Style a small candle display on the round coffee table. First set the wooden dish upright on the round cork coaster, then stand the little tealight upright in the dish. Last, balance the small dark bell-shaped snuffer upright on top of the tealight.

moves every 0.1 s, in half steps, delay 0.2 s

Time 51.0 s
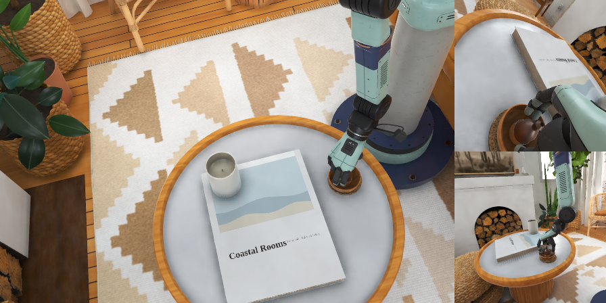C557 R549787403500600500438499421046t515516624i524577625m507577626r490540566l479539559e550642425

R497476500t500497500i500503500m500503499
R499466502
R500458503t500494500i500506500m500506500
R502448501i500505500
R500442500t500495500i500505500m500505500
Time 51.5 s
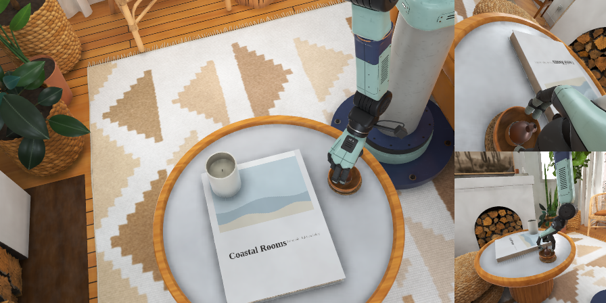C557 R549783403499600500438499421051t515514624i524579625m507580625r490540566l479539559e550638426

R501436498t500494500i500506500m500506500
R501434498
R502428501t500492500i500507500m500507500
R499424504t500495500i500504500m500504500
R494424515t500491500i500509500m500509500
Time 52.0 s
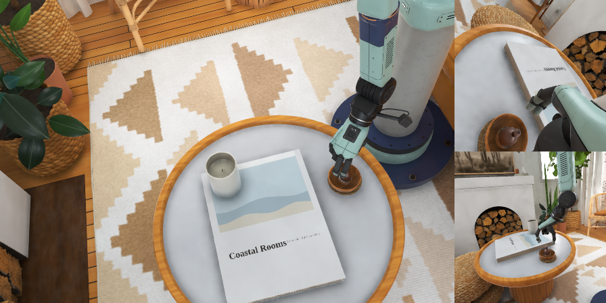C557 R549768403499600500438499421069t515505624i524589625m507589625r490540566l479539559e552622428

R489428526t500495500i500505500m500505500
R483440542t500490500i500510500m500510500
R479454554t500495500i500505500m500505500
R475468563t500491499i500508499m500509500
R471478568
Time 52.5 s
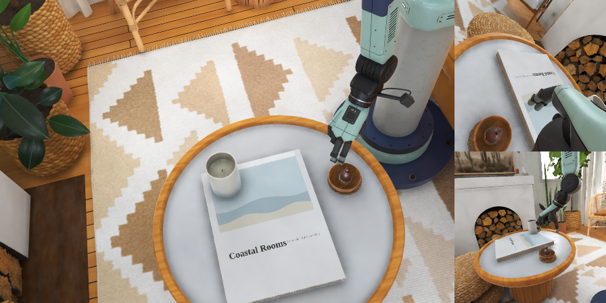C557 R546754409499600500438499421094t515493624i524601626m507600625r490540566l479539559e552608436

R468484568
R468486566
R470488562
R474490557
R477492553
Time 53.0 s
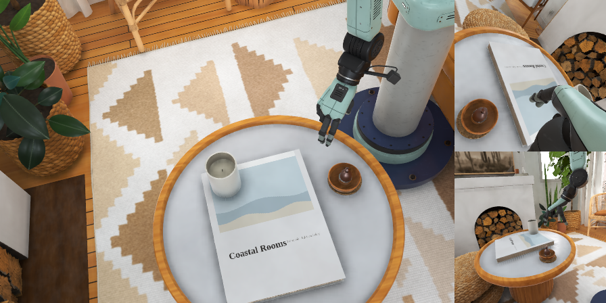C557 R540750423499600500438499421096t515487623i524606624m507606625r490540566l479539559e545604448

R479490546
R481492540
R484492533
R488496523
R491496516
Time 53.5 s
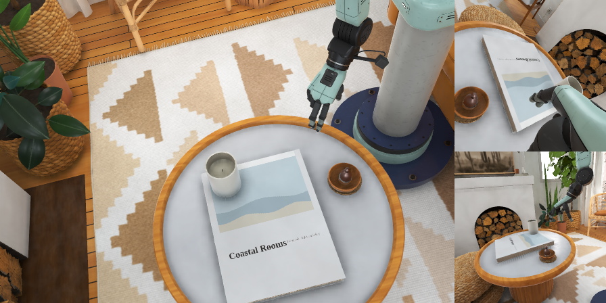C557 R536748433499600500438499421096t515487623i524606624m507606625r490540566l479539559e540602456

hold
hold
hold
hold
hold
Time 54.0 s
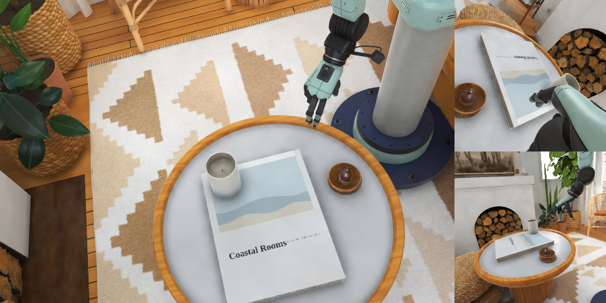C557 R535748435500600500438499421096t515487623i524606624m507606625r490540566l479539559e540601458

hold
hold
hold
hold
hold
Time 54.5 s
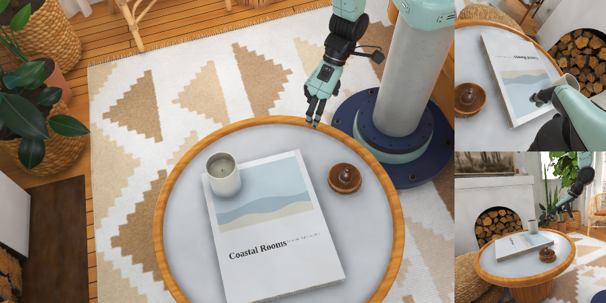C557 R535748435500600500438499421096t515487623i524606624m507606625r490540566l479539559e540601458

hold
hold
hold
hold
hold
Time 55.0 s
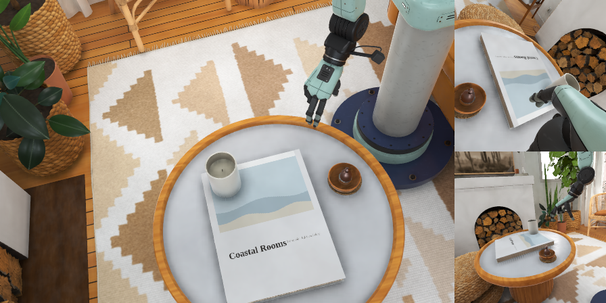C557 R535748435500600500438499421096t515487623i524606624m507606625r490540566l479539559e540601458

done
